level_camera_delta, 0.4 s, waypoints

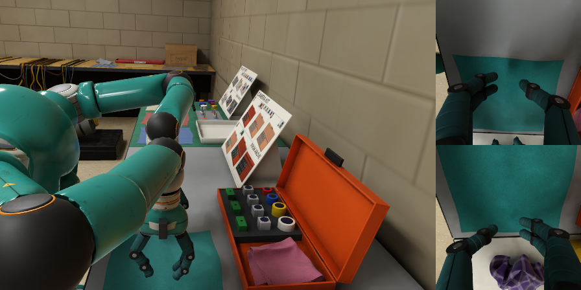R -84 455 536, -1 100 0, 99 1 14, 36, tips 0 -27 145, 12 26 147, -12 26 146. L -112 455 710, -1 100 0, 99 1 14, 36, tips 0 27 145, 12 -26 146, -12 -26 146. Base. Camera 518, 2 34 94, 100 -5 0

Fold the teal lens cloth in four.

R502546501500500500499t500500500i500500500m500500500 L503546500499500500501t500500500i500500500m500500500 B500500500
